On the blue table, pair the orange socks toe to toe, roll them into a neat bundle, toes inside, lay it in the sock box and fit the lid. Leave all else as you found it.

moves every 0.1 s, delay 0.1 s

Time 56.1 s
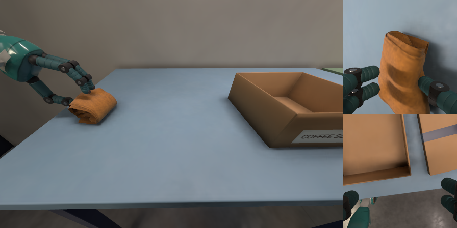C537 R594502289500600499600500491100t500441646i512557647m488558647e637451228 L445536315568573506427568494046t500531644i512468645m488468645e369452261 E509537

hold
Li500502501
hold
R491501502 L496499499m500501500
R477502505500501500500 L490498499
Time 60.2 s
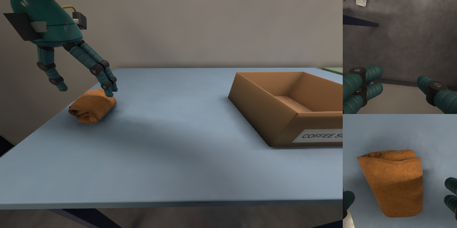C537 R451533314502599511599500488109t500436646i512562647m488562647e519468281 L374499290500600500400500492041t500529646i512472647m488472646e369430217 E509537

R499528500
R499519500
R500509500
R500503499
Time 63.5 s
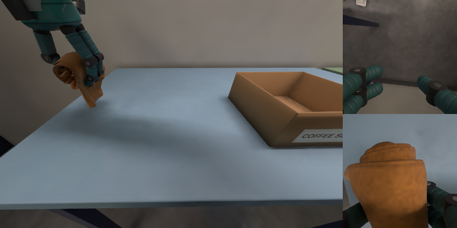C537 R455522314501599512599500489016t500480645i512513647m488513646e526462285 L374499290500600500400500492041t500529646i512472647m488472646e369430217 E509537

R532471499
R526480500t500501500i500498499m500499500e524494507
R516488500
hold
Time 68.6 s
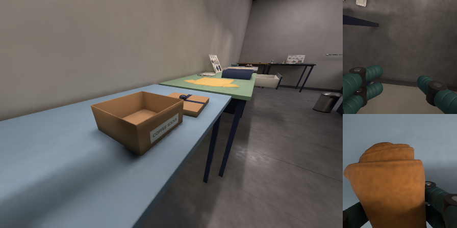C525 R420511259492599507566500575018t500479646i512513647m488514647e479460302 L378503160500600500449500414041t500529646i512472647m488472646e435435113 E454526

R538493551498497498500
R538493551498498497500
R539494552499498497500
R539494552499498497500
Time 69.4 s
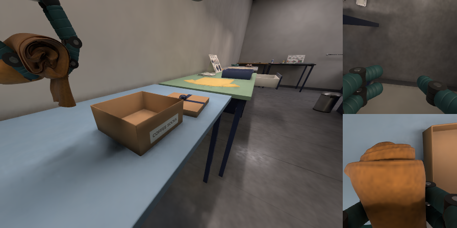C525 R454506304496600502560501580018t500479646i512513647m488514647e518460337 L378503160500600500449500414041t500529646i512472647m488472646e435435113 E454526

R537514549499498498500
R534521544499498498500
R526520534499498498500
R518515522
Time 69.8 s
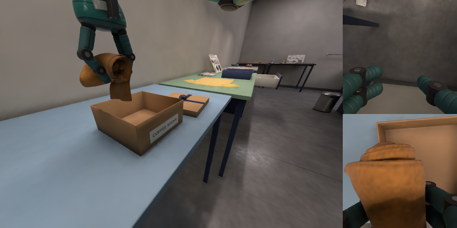C525 R470512324499600500558501581018t500479646i512513647m488514647e540463344 L378503160500600500449500414041t500529646i512472647m488472646e435435113 E454526

R509509511501499499500
hold
hold
hold
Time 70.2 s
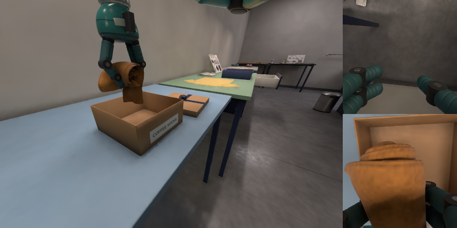C525 R474515328500600500557500582018t500479646i512513647m488514647e546464344 L378503160500600500449500414041t500529646i512472647m488472646e435435113 E454526

hold
hold
hold
hold
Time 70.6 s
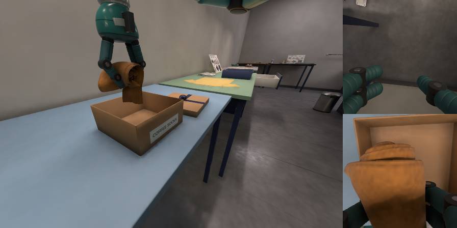C525 R474515328500600500557500582018t500479646i512513647m488514647e546464344 L378503160500600500449500414041t500529646i512472647m488472646e435435113 E454526

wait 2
R500508500
R500517499
R499526499
R498530500
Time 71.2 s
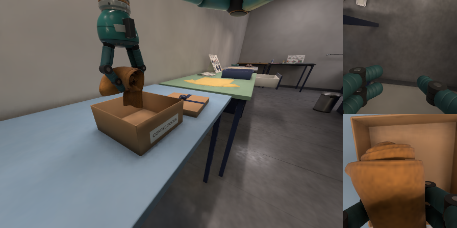C525 R474519328500600500557500582018t500479646i512513647m488514647e546466344 L378503160500600500449500414041t500529646i512472647m488472646e435435113 E454526

R499533500
R500532501e501512500
R503531504e504510500
R506530508
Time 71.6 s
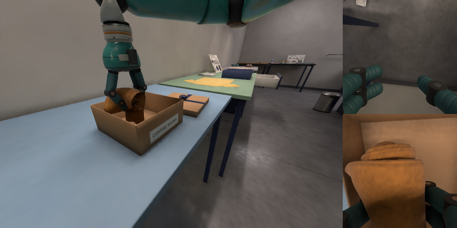C525 R473532328500600500557500582018t500479646i512513647m488514647e546472344 L378503160500600500449500414041t500529646i512472647m488472646e435435113 E454526

R510526512
R512523514
R510517513
R507512510t500501500m500500499
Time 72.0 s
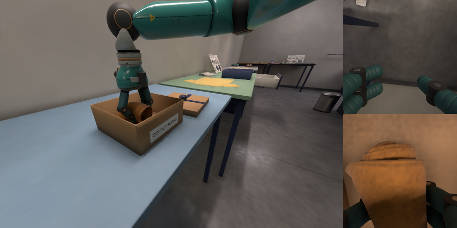C525 R477544332500600500557500582018t500479646i512513647m488514647e550476344 L378503160500600500449500414041t500529646i512472647m488472646e435435113 E454526

R504506505t500493501i500508501m500509501
Rt500480501i500525502m500525502
R500500500t500472500i500530501m500532501
Rt500476499i500530499m500529499
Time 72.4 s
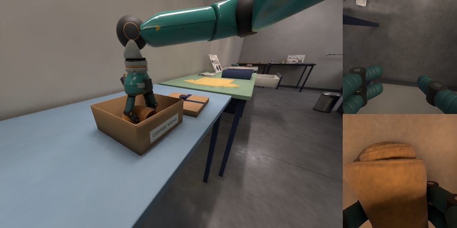C525 R479547335500600500557500582032t500472647i512521648m488522648e552477344 L378503160500600500449500414041t500529646i512472647m488472646e435435113 E454526

hold
hold
hold
hold
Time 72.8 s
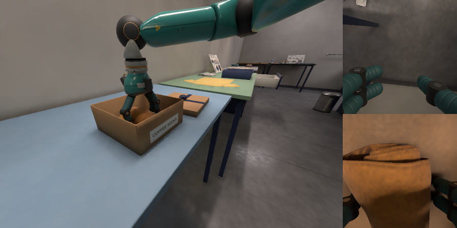C525 R479547335500600500557500582083t500449646i512549647m488549647e552477344 L378503160500600500449500414041t500529646i512472647m488472646e435435113 E454526

hold
R500489500t500499500i500502500m500501500
R500476501t500497500i500503500m500503500
R500463501
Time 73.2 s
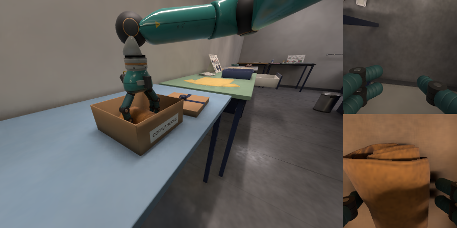C525 R479544335500600500557500582086t500448646i512551647m488551647e552477344 L378503160500600500449500414041t500529646i512472647m488472646e435435113 E454526

R499456500t500496500i500504500m500504500
R498453501
R496454503t500497500i500504500m500503500
R491455506
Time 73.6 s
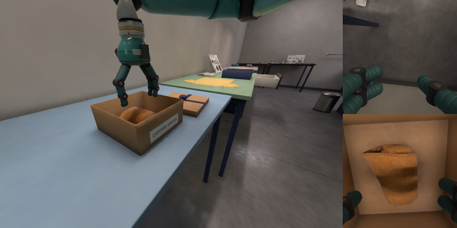C525 R478525336500600500557500582093t500444646i512555647m488555647e553469345 L378503160500600500449500414041t500529646i512472647m488472646e435434113 E454526

R485458509t500497500i500503500m500503500
R479462512
R476467513e474485497
R479475511
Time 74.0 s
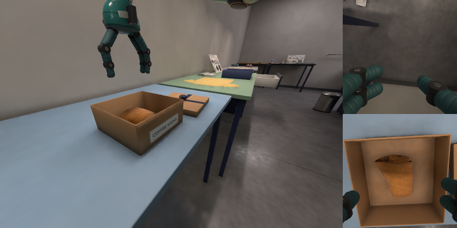C525 R471508340500600500557500582099t500442646i512557647m488557647e546462344 L378503160500600500449500414041t500529646i512472647m488472646e435435113 E454526

R486482509500500500500
R493491505
hold
hold
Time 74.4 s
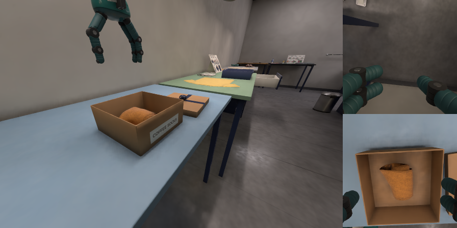C525 R466501343500600500557500582099t500441646i512558647m488557647e539458343 L378503160500600500449500414041t500529646i512472647m488472646e435435113 E454526

hold
R510502512500499500500
R521503524
R530503535500498500500
R534504541500497500500
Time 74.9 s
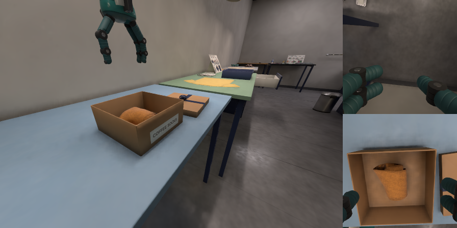C525 R470502348500600500556500583099t500441646i512558647m488557647e543459344 L378504160500600500449500414041t500529646i512472647m488472646e435435113 E454526

R537507544500497500500
R537509544500497500500
R536513543500497500500
R536516543500497500500
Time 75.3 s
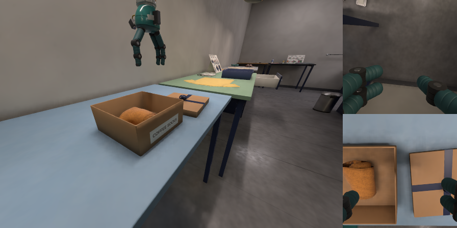C525 R486505367500600499552500585099t500441646i512558647m488557647e556459344 L378503160500600500449500414041t500529646i512472647m488472646e435435113 E454526

R535519542501497500500
R532519539501497500500
R526516530
R518511521
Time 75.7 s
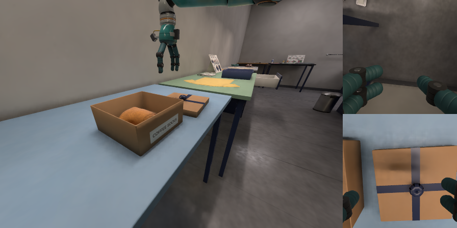C525 R501512385500600499548501588099t500441646i512558647m488557647e562462343 L378503160500600500449500414041t500529646i512472647m488472646e435435113 E454526

R509506511
hold
R500500500
hold
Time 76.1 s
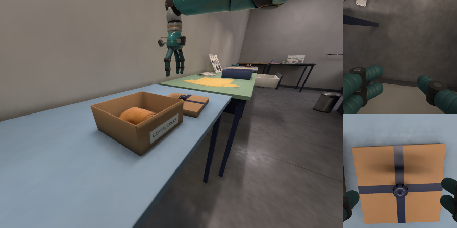C525 R506516390500600500548500588099t500441646i512558647m488557647e563463343 L378503160500600500449500414041t500529646i512472647m488472646e435435113 E454526

R501501499t500505500i500498500m500497500
R505507497i500497500m500496500
R510514494t500509500i500493500m500492500
R515522491t500510500i500490500m500489500
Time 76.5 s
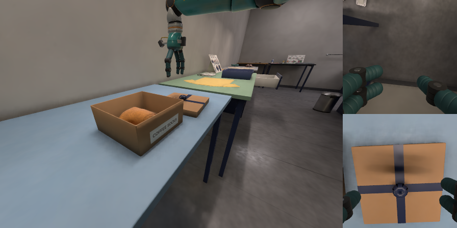C525 R507517390500600500548500588094t500445646i512556647m488556647e565463343 L378503160500600500449500414041t500529646i512472647m488472646e435435113 E454526

R518526490i500490500m500489500
R518529490t500505500i500490500m500489500
R516532491t500504500i500489500m500488500
R511533494t500505500i500489500m500495500e510504497
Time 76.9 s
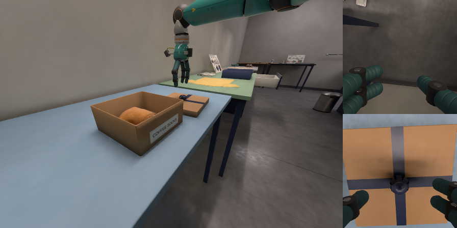C525 R514528386500600500548500588074t500454646i512546647m488544647e573464341 L378503160500600500449500414041t500529646i512472647m488472646e435435113 E454526

R505533497t500506500i500496500m500495500e503505499
R501526499t500508500i500496500m500497500e500508500
R500519499t500503499i500496499m500495499
R500509500t500513498i500487498m500487498
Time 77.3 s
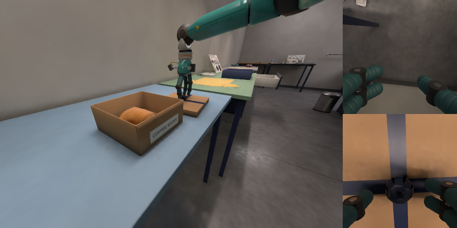C525 R517541384500600500548500588060t500460646i512537647m488537647e576467341 L378503160500600500449500414041t500529646i512472647m488472646e435435113 E454526

Rt500505499i500496499m500497499
Rt500501500i500502500m500503500
Rt500502501i500498501m500498501
Rt500504501i500496501
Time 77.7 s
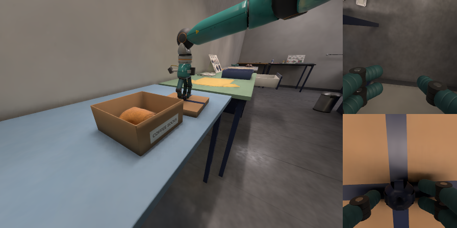C525 R517544384500600500548500588046t500467645i512530646m488531646e575468341 L378503160500600500449500414041t500529646i512472647m488472646e435435113 E454526

Rt500504500i500496500m500496500
R500501500t500505500i500495500m500495500
Rt500505500i500495500m500495500
Ri500495500
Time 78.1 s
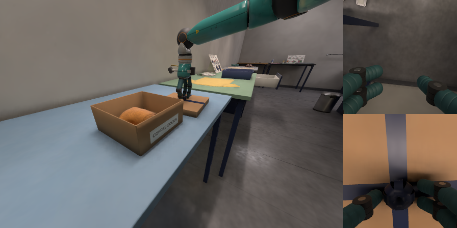C525 R517543384500600500548500588040t500471645i512528647m488528646e575468341 L378503160500600500449500414041t500529646i512472647m488472646e435435113 E454526

Rt500502500i500495500m500495500
Rt500499500i500495500m500495500
Ri500495500
Ri500495500m500495500
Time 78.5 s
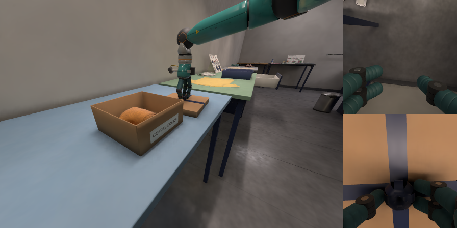C525 R517543384500600500548500588032t500474646i512524647m488522646e575468341 L378503160500600500449500414041t500529646i512472647m488472646e435435113 E454526

Ri500495500m500501500
Ri500495500m500501500
Rt500506499i500496499m500496499
Rt500518494i500487495m500486495
Rt500529488i500479491m500478491
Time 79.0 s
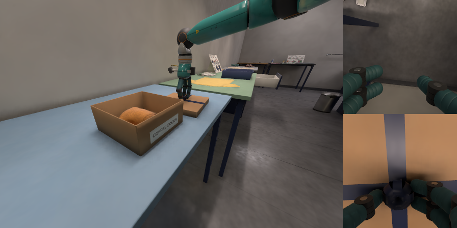C525 R517543384500600500548500588030t500473646i512520647m488519646e575468341 L378503160500600500449500414041t500529646i512472647m488472646e435435113 E454526

Rt500531486i500476490m500477490
R500499500t500531486i500476490
R500496500t500525490i500480493m500482494
R500486500500501500500t500521492i500483494m500485495
R500476500
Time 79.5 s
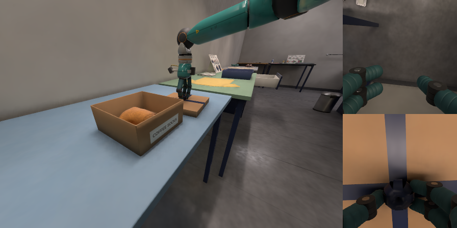C525 R517543384500600500548500588026t500475645i512519646m488517646e576468341 L378503160500600500449500414041t500529646i512472647m488472646e435435113 E454526

R500466500500501500500
R500460499
R497457496500502500500
R493459492
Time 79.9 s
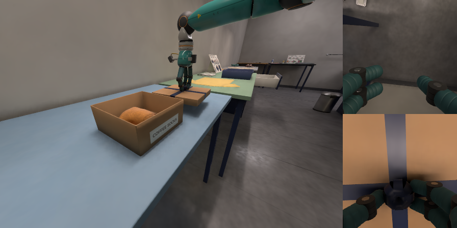C525 R517529384500600500549500587026t500475645i512520646m488517646e577463340 L378503160500600500449500414041t500529646i512472647m488472646e435435113 E454526

R486468483499502500500
R479477474
R475487469500501500500
R473494467500501500500
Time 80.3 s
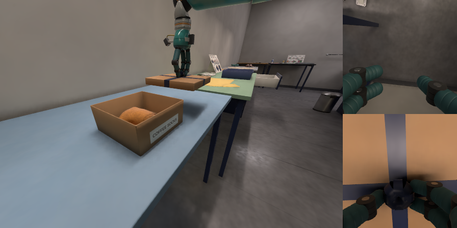C525 R511515377500600500552500586026t500475645i512520646m488517646e576459340 L378503160500600500449500414041t500529646i512472647m488472646e435435113 E454526

R474497466499502500500
R474497466499502500500e485499504
R473498465
R473499465500501500500
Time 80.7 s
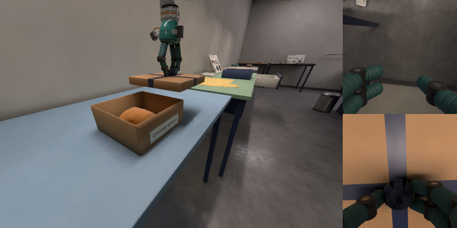C525 R500513362500600500554500584026t500475645i512520646m488517646e571459341 L378503160500600500449500414041t500529646i512472647m488472646e435435113 E454526

R473502465500502500500
R473503466500502500500
R474505467
R476507470499501500500
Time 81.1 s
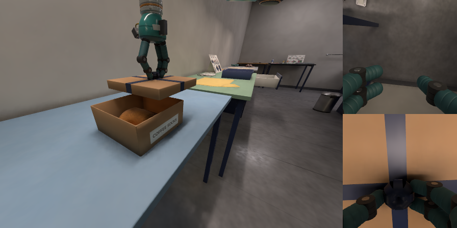C525 R488514347500600500556500583026t500475645i512520646m488517646e562461343 L378504160500600500449500414041t500529646i512472647m488472646e435435113 E454526

R481507476
R487504483
R493501491
hold
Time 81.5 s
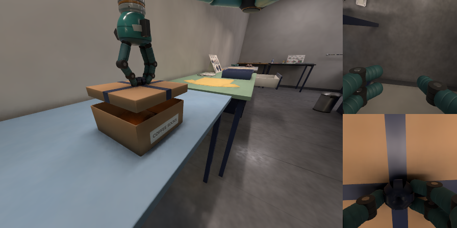C525 R480516336501600499556500583026t500475645i512520646m488517646e553464344 L378504160500600500449500414041t500529646i512472647m488472646e435435113 E454526

R500500500
hold
R500501500
R500505500501500500500
R500509499
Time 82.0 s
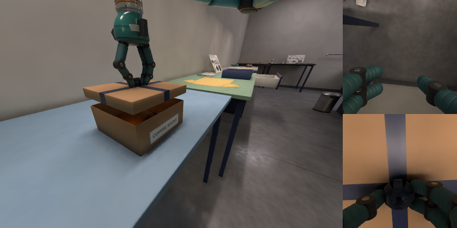C525 R479516335500600499556500583026t500475645i512520646m488517646e553464344 L378504160500600500449500414041t500529646i512472647m488472646e435435113 E454526

R500510499501499500500
R500509500
R500508500
R500507500
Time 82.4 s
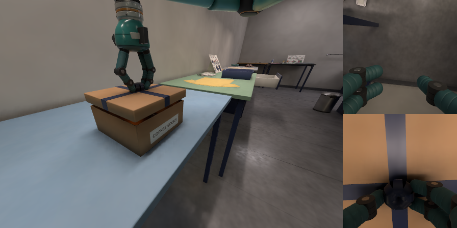C525 R479520335500600501556499583026t500475645i512520646m488517646e553466344 L378504160500600500449500414041t500529646i512472647m488472646e435435113 E454526

R500507500
R499507500
R499507500
R500507500e499499500
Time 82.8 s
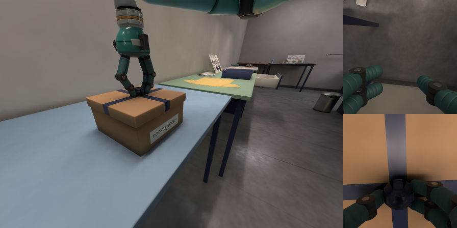C525 R479523335500600501556499583026t500475645i512520646m488517646e553467344 L378504160500600500449500414041t500529646i512472647m488472646e435435113 E454526

hold
hold
hold
hold
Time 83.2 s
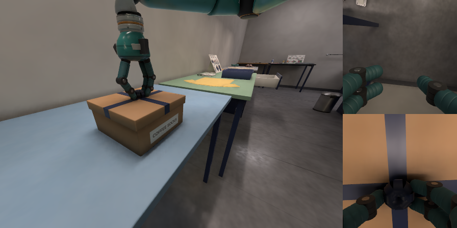C525 R479525335501600501556499583026t500475645i512520646m488517646e553467344 L378503160500600500449500414041t500529646i512472647m488472646e435435113 E454526

R500504500
R500507500
R500508500
R500507500
R500507499
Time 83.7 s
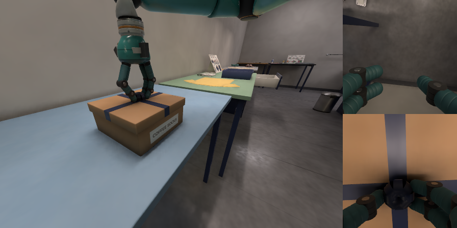C525 R479527335500600501556499583026t500475645i512520646m488517646e553468344 L378503160500600500449500414041t500529646i512472647m488472646e435435113 E454526

R500506500t500522491i500481492m500483493
R501506500t500525490i500478491m500481492
Rt500528488i500476490m500479491
Rt500529487i500475489m500478490
hold
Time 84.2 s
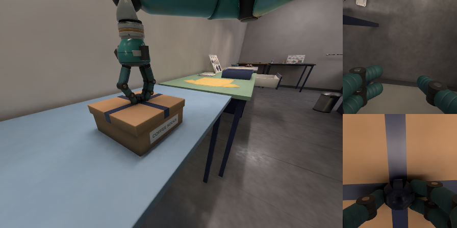C525 R478528335500600501556499583025t500476644i512519646m488517646e553469345 L378504160500600500449500414041t500529646i512472647m488472646e435435113 E454526

hold
R501503500
R501501500t500523492i500481493m500483494
R500500500500500499500t500508498i500493498m500494498
Rt500499500i500501500m500501500
Rt500498500i500502500m500502500
Rt500497500i500503500m500503500
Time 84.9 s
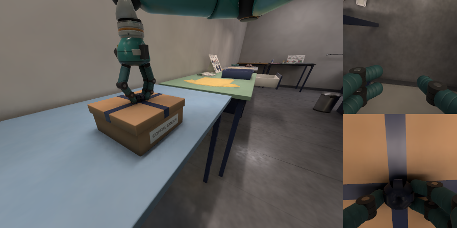C525 R478528335500600501556499583029t500474645i512521646m488518646e552469344 L378503160500600500449500414041t500529646i512472647m488472646e435435113 E454526

Rt500496500i500504500m500504500
Rt500486500i500515500m500518500
Rt500484500i500518500
Rt500484500i500518500m500517500
Rt500494501i500513500
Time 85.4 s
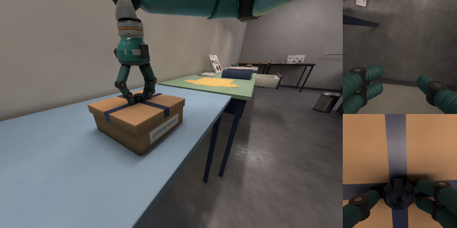C525 R478528335500600501556499583051t500463645i512531646m488531646e552469344 L378503160500600500449500414041t500529646i512472647m488472646e435435113 E454526

Ri500511500m500507501
R501496501t500504501
R501491501t500501500i500501500m500503500
R500483500i500497501m500501500
